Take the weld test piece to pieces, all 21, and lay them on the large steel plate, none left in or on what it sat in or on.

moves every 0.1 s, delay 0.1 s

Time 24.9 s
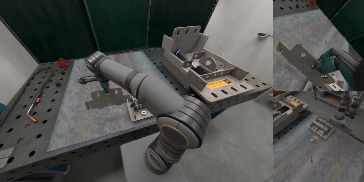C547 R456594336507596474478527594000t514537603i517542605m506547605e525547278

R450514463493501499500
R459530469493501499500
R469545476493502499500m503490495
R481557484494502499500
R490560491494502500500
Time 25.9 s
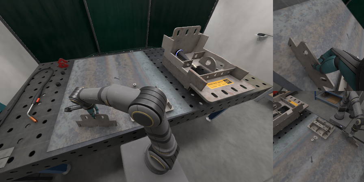C547 R436629322509591459483542589000t514537603i517542605m501545603e510551289

R497517517488500498500t505527483m503491496
R496520519487500497500t505527484
R496522518488500497500m502490496
R498520518492500499500
R499521516t504522489i499484492m501491496
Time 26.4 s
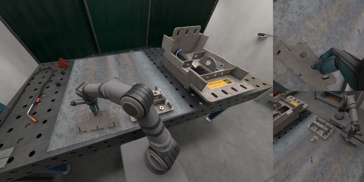C547 R434637330512582444485557580000t512537603i517543605m505547605e502559300

R500523511t501508497i499494498m499496498
R501525507t500499500i500498499m498500499
R501525504i500498499m499501499
R502523505t500501499i500498499m499502500
R501515503t500502498i500496498m500503499
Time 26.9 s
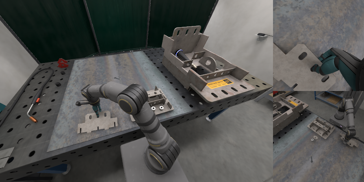C547 R434648334512581442485559579008t511530605i517551607m503548605e498564305

Rt501499499i500499498m500506500
R502501500t501497499i500500497m500508500
Rt502496500i500500498
Ri500499498m500501500
R501498500501500500500t500498501m501499501
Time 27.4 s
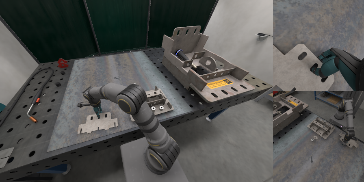C547 R434650334511581443484558580017t513526604i518557605m503555605e498564305

R501498502i500496499
R499498511504500501500
R497496521507500502500i500495499m500499500
R495492527510500502500
R496484524511501502500t500496500i500499500m500501499
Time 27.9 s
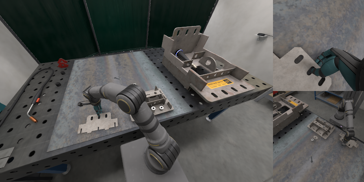C547 R432649340510585449484552584017t513525605i518553604m504555606e497565305

R502468516511507501500t500491500i500509501m500508500
R512451508509516501500t500486500i500515501m500514500
R531442500509526501500i500513501
R549446496509533500500
R567464493510538498500
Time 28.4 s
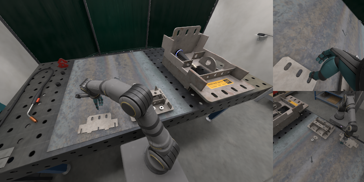C547 R438633344499592460502540592043t512512605i518567605m504567606e502558299

R577483492510540497500
R581496492510542495500
R581501492509542494500
R580501493508542492500
R580500494508542491500
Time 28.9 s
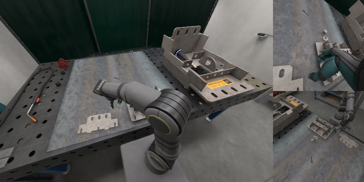C547 R470626342484597481559525577046t512510605i518568606m504569606e520548283

R580500494507541489500
R580503495505541489500
R576514495504539489500
R568525495503537489500
R547535495501529491500
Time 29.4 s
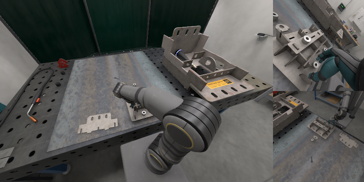C547 R505629340492600498595508529046t512510605i518568606m504569606e530546276

R526537497500521493500
R510527499500511496500
R504514500500505498500
hold
R501500500
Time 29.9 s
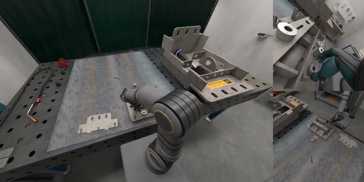C547 R515640339500600500600500505046t512510605i518568606m504569606e525547282

hold
R500501500
R501510499
R502519498t500504500i500497500m500497500
R502517498t500509500i500492500m500491500
Rt500513500i500488500m500488500
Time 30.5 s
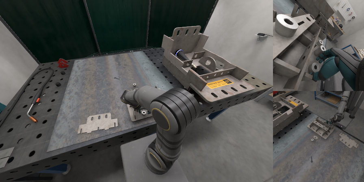C547 R515645338500600500600500504043t512512605i518567606m504567606e524547284

Rt500503500i500498500m500499500
Rt501506499i500497499m500500499
Rt501509498i499497499m500500499
Rt501510498i499495499
Rt501511497i500494499m500496499
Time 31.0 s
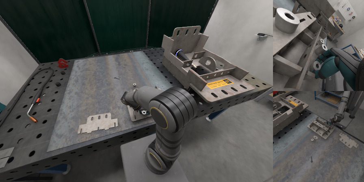C547 R515646338500600500600500505027t513520604i517558605m504560605e523548284

Rt501511498m500496500
R502497500m500497500
R502493500
R501485500i499495499
R500481499m500498499
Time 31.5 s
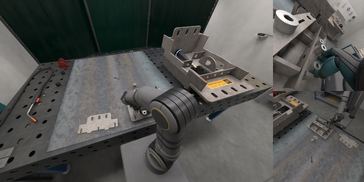C547 R515644337500600500600500505025t513521604i518558605m503558605e524547284

R500484499
Rt501509498i500494498
R500497501
hold
hold
